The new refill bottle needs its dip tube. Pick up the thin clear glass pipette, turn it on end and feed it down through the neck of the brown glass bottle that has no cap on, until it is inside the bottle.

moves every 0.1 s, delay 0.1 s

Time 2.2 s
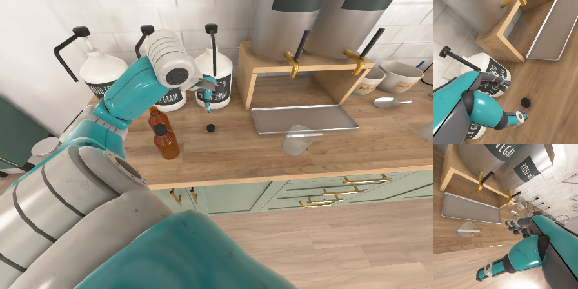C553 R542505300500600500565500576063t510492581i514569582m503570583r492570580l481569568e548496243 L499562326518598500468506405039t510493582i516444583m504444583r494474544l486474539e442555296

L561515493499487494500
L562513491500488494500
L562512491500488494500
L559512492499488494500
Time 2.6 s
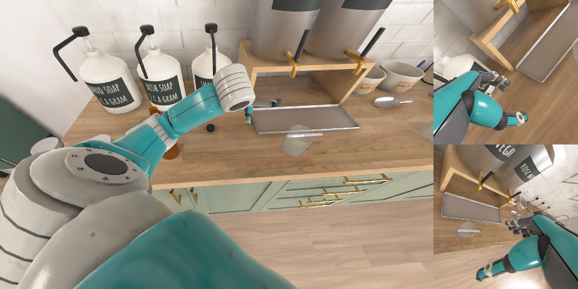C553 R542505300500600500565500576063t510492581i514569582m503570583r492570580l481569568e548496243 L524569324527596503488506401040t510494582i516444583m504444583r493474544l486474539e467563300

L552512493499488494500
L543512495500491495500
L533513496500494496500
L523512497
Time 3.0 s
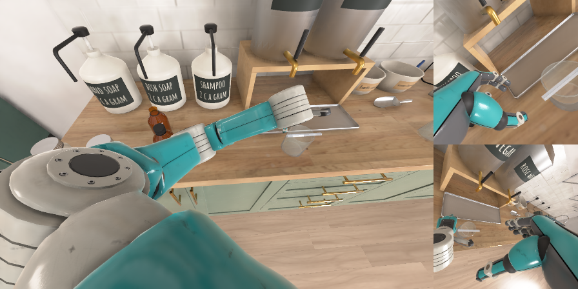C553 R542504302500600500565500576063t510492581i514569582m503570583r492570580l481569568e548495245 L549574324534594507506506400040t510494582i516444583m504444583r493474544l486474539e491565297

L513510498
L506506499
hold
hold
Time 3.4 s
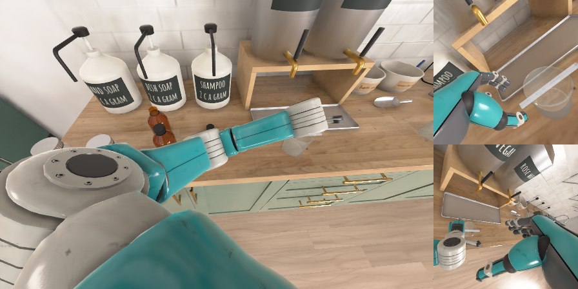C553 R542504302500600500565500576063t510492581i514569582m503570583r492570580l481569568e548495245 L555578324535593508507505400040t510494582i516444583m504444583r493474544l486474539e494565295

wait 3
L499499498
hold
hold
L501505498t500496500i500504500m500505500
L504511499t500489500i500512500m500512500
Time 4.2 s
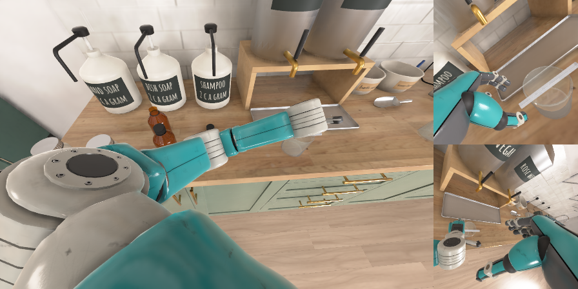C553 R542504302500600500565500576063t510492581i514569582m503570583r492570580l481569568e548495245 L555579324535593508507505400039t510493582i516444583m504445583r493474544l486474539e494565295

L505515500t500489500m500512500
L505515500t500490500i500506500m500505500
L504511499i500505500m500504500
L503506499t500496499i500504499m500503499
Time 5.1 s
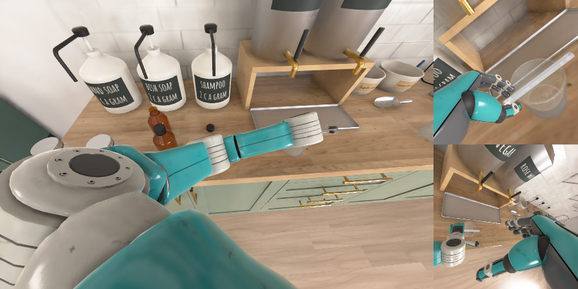C553 R542504302500600500565500576063t510492581i514569582m503570583r492570580l481569568e548495245 L557586324535593508507505400013t510481582i516457583m504458583r493474544l486474539e495567293

Lt500493500m499504499
Lt501493500i499504500m499505499
Lt501493498i500505499m500505498
Lt501489496i500506498m500505498
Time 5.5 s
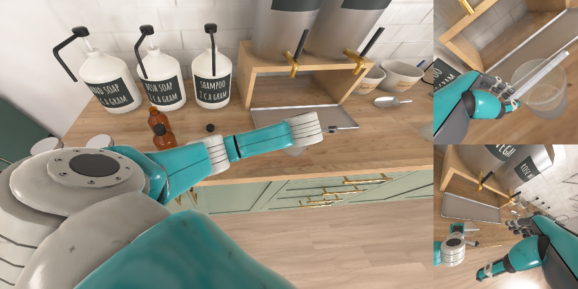C553 R542504302500600500565500576063t510492581i514569582m503570583r492570580l481569568e548495245 L557586324535593508507505400006t511476583i515460583m503461583r493474544l486474539e495567293

Lt501487496m500506497
Lt500487495
Lt500487495
Lt499486494i499506498
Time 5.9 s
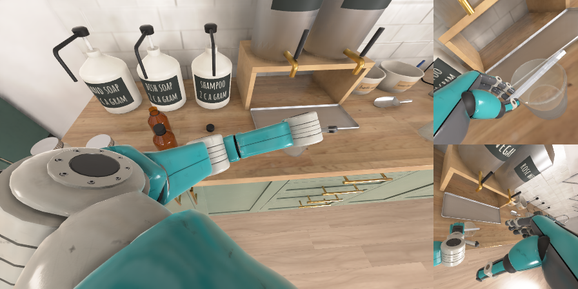C553 R542504302500600500565500576063t510492581i514569582m503570583r492570580l481569568e548495245 L557586324535593508507505400005t511475582i515460583m502462582r493474544l486474539e495567293

hold
hold
L498491499
L495483500500501501500
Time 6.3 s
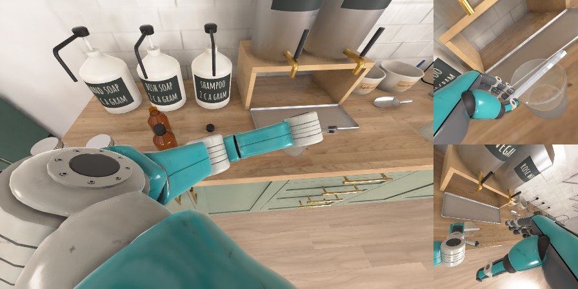C553 R542504302500600500565500576063t510492581i514569582m503570583r492570580l481569568e548495245 L557585324535593507507505400004t510475582i514460583m502461582r493474544l486474539e495566293

L490476505500506505500
L484473511499512509500e492483518
L479472516499517512500e487479521
L474472519500519514500
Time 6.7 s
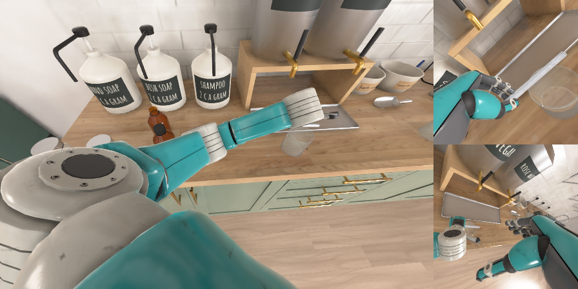C553 R543503299500600500565500576063t510492581i514569582m503570583r492570580l481569568e549494242 L552573326525597502491504400004t510475582i514460583m502461582r493474544l486474539e492559297

L471473518501520515500
L469475517502519516500
L468477516504519516500
L467478516505519516500
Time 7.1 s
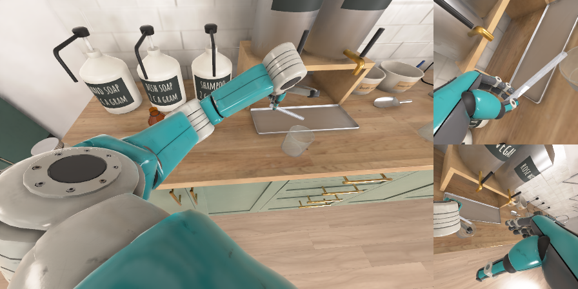C553 R542504302500600500565500576063t510492581i514569582m503570583r492570580l481569568e548495245 L538564337503600500463502407004t510475582i514460583m502461582r493474544l486474539e483553306

L465480514506518517500
L464481512507517517500
L462482510508517516500
L460484508509517516500
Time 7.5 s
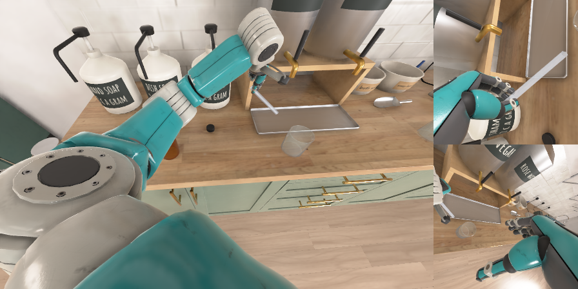C553 R542505300500600500565500576063t510492581i514569582m503570583r492570580l481569568e547496243 L521557341481597512440498420004t510475582i514460583m502461582r493474544l486474539e472547308

L457485506511516516500
L455486504512516515500
L454488502512515515500
L452490501513514514500
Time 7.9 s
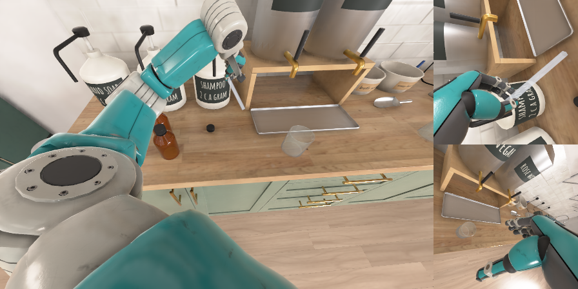C553 R542505300500600500565500576063t510492581i514569582m503570583r492570580l481569568e548496243 L502551345466588534423495436004t510475582i514460583m502461582r493474544l486474539e456543306

L450492499514513513500
L448493497514513512500
L449494496515513511500e445446455
L449495494515512511500e459441447
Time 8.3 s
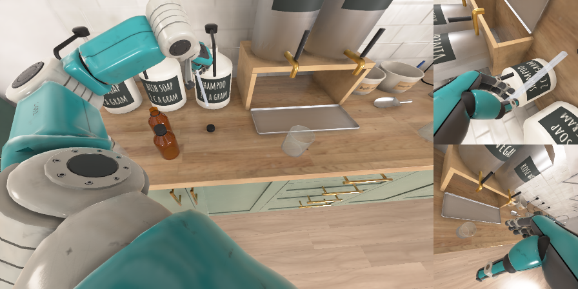C553 R542505300500600500565500576063t510492581i514569582m503570583r492570580l481569568e548496242 L483548345461574555414492449004t510475582i514460583m502461582r493474544l486474539e438535298

L447497493515511510500
L446499493515511509500
L451501493514510507500
L458502492513508506500
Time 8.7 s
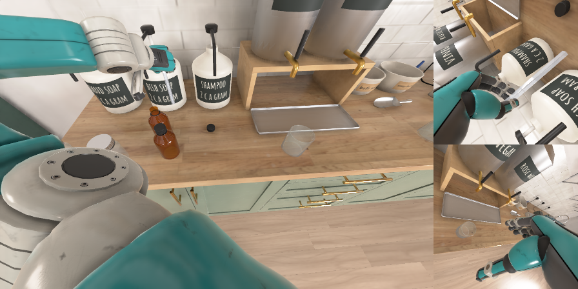C553 R544504301500600500566500575063t510492581i514569582m503570583r492570580l481569568e549496244 L461547346464551578407490464004t510475582i514460583m502461582r493474544l486474539e424513273

L468503493511506505500
L477504494509505504500
L486504495505503502500
L492504497503502501500
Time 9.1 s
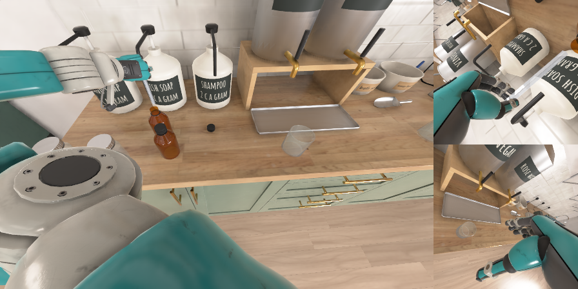C553 R544505302500600500566500575063t510492581i514569582m503570583r492570580l481569568e549496244 L451548344468539586405489470004t510475582i514460583m502461582r493474544l486474539e421516265

L496502498
hold
hold
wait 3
L501499498
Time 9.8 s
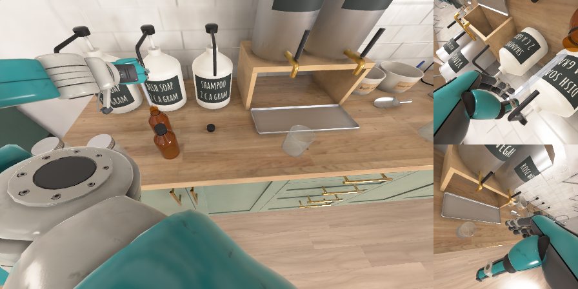C553 R542505300500600500565500576063t510492581i514569582m503570583r492570580l481569568e548496243 L447549342467537587405489469004t510475582i514460583m502461582r493474544l486474539e420517260

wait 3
L501502498
L501506499
L500508499500500499500
L500508499
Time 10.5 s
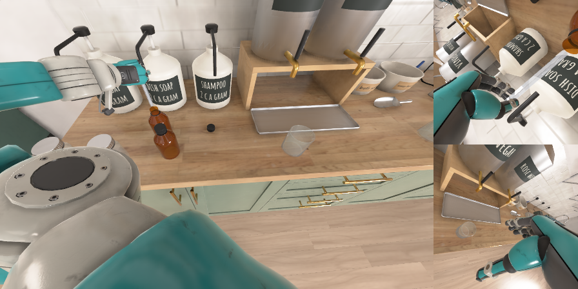C553 R544505302500600500566500575063t510492581i514569582m503570583r492570580l481569568e549496244 L450551344469537587405489471004t510475582i514460583m502461582r493474544l486474539e420520264

L500511498500500499500
L500514498
L499518498500500499500
L499522498
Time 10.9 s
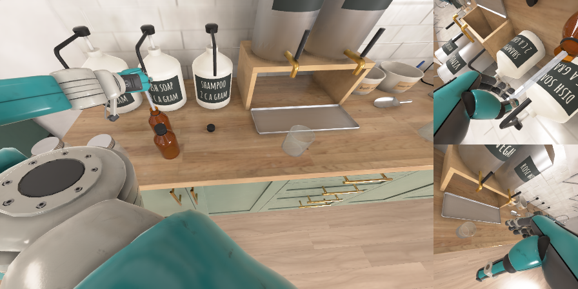C553 R542505300500600500565500576063t510492581i514569582m503570583r492570580l481569568e548496243 L448556342468538587405490469004t510475582i514460583m502461582r493474544l486474539e418526261

L499525498500500499500
L500525498
L500523498
L500520498
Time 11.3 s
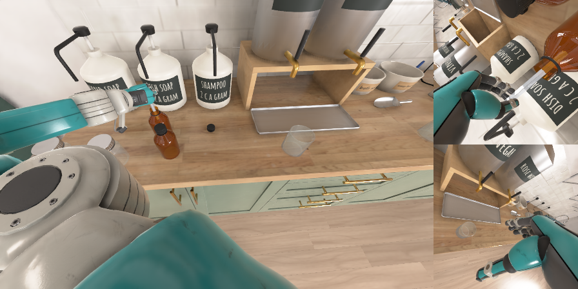C553 R542505300500600500565500576063t510492581i514569582m503570583r492570580l481569568e548496243 L447567342468538587405491469004t510475582i514460583m502461582r493474544l486474539e418536261

L500516498
L501511499
L501506499
L500503498
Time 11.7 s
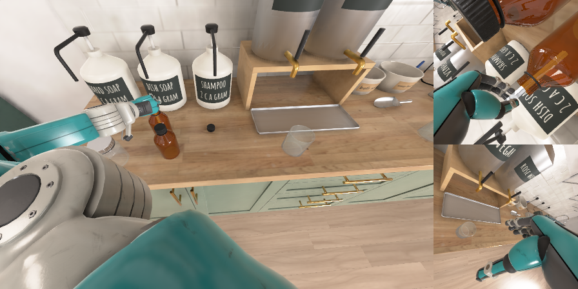C553 R542505300500600500565500576063t510492581i514569582m503570583r492570580l481569568e548496243 L447573342469538587405491469004t510475582i514460583m502461582r493474544l486474539e418540262

hold
L500500498
hold
hold
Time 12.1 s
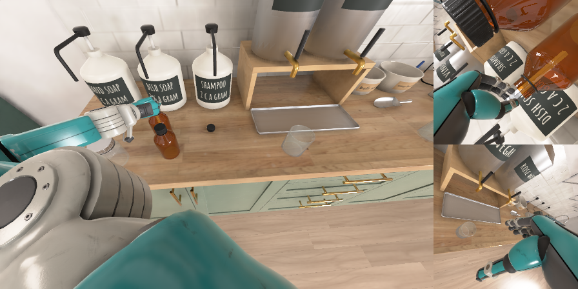C553 R542505300500600500565500576063t510492581i514569582m503570583r492570580l481569568e548496243 L447574342468538587405491469004t510475582i514460583m502461582r493474544l486474539e418541261

Lt499497499i500505499m501505498
Lt500499500i500502500m500502500
Lt500501500i500499500m500499500
Lt500502500i500496500m499496500
Lt500503500i500494500m499494500
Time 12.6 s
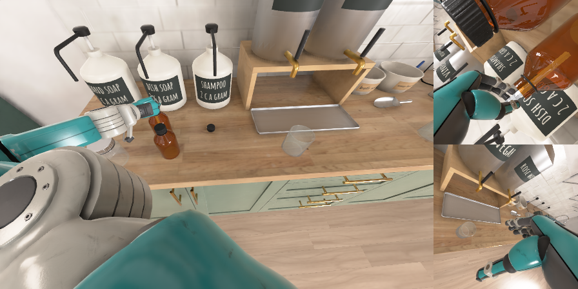C553 R542505300500600500565500576063t510492581i514569582m503570583r492570580l481569568e548496243 L447574342468538587405491469008t510477583i514459583m502460583r493474544l486474539e418541261

Lt500510499i500491499m500491500
Lt500508499i501495499m502494500
Lm502497500
Li501500500m502500500
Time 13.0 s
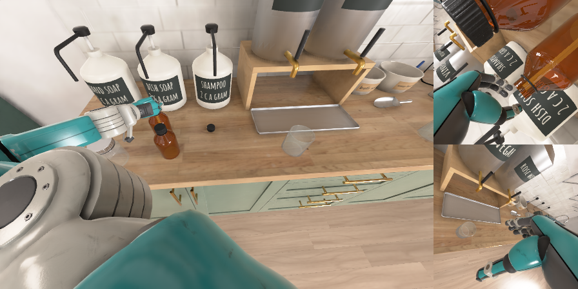C553 R542505300500600500565500576063t510492581i514569582m503570583r492570580l481569568e548496243 L447574342468538587405491469022t510484582i514452583m502452583r493474544l486474539e418541261

hold
L500498498m501500500
L500495498
L500490497
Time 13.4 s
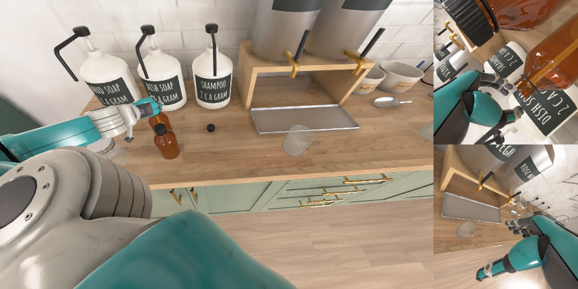C553 R542505300500600500565500576063t510492581i514569582m503570583r492570580l481569568e548496243 L447574342469538587405491469024t509486582i515452583m504452583r493474544l486474539e418540261

L500483495
L500476492
L501471489
L501469488
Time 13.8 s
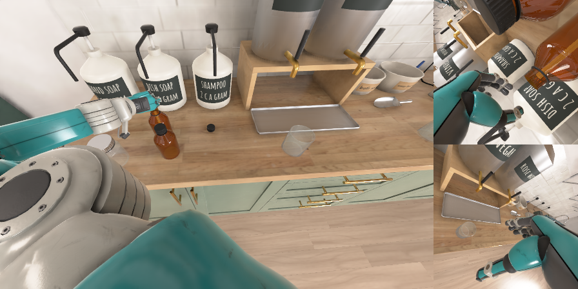C553 R542505300500600500565500576063t510492581i514569582m503570583r492570580l481569568e548496243 L447568340468539587405491469024t509486582i515452583m504452583r493474544l486474539e418535260

L501471488
L501476488
L501482490
L501488493
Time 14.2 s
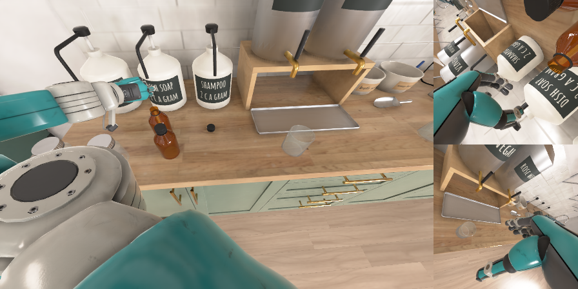C553 R544505302500600500566500575063t510492581i514569582m503570583r492570580l481569568e549496244 L450555338470539587405491471024t509486582i515452583m504452583r493474544l486474539e419522257

L501493496
hold
hold
hold
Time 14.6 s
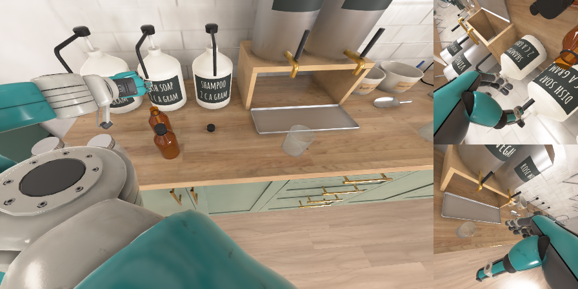C553 R544505302500600500566500575063t510492581i514569582m503570583r492570580l481569568e549496244 L450553337470538587405491471024t509486582i515452583m504452583r493474544l486474539e419521257

hold
hold
hold
hold
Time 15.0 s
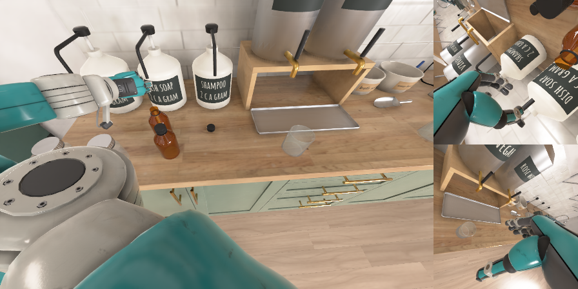C553 R544505302500600500566500575063t510492581i514569582m503570583r492570580l481569568e549496244 L450553337470538587405491471024t509486582i515452583m504452583r493474544l486474539e419521257

hold
hold
hold
hold
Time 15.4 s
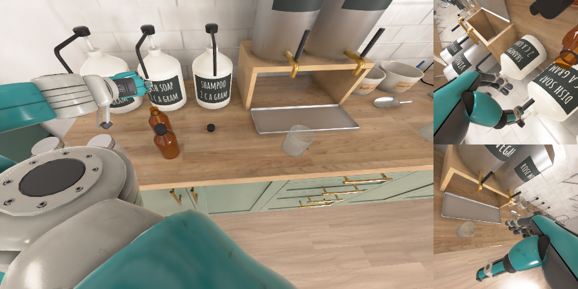C553 R544505302500600500566500575063t510492581i514569582m503570583r492570580l481569568e549496244 L450553337470538587405491471024t509486582i515452583m504452583r493474544l486474539e419521257

done
